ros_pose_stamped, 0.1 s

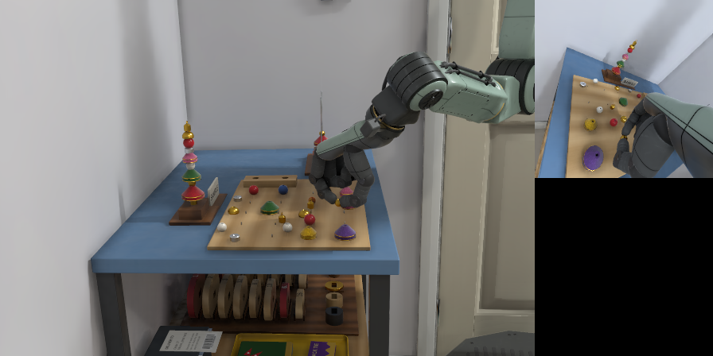R 436 342 809, 6 -3 -100, 86 -50 6, 1, tips 22 40 129, 24 68 131, 8 52 82, -13 49 73. Base. Camera 276 1308 1155, 27 -92 -29, -96 -27 -4
pose: {position: {x: 0.4358, y: 0.3425, z: 0.8088}, orientation: {x: 0.866, y: 0.499, z: 0.017, w: 0.026}}
gripper: {position: 0.0008}
thumb: {thumb_x: 0.0224, thumb_y: 0.0403, thumb_z: 0.1287}
index: {index_x: 0.0244, index_y: 0.0682, index_z: 0.1307}
middle: {middle_x: 0.0082, middle_y: 0.0522, middle_z: 0.0818}
ring: {ring_x: -0.0133, ring_y: 0.0494, ring_z: 0.0731}
base: {forward: 0.0000, left: 0.0000, turn_left: 0.000}

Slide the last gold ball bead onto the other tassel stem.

pose: {position: {x: 0.4396, y: 0.3263, z: 0.8157}, orientation: {x: 0.866, y: 0.499, z: 0.017, w: 0.026}}
gripper: {position: 0.0004}
thumb: {thumb_x: 0.0226, thumb_y: 0.0425, thumb_z: 0.1283}
index: {index_x: 0.0245, index_y: 0.0653, index_z: 0.1292}
middle: {middle_x: 0.0081, middle_y: 0.0523, middle_z: 0.0818}
ring: {ring_x: -0.0133, ring_y: 0.0494, ring_z: 0.0732}
base: {forward: 0.0001, left: 0.0000, turn_left: 0.000}
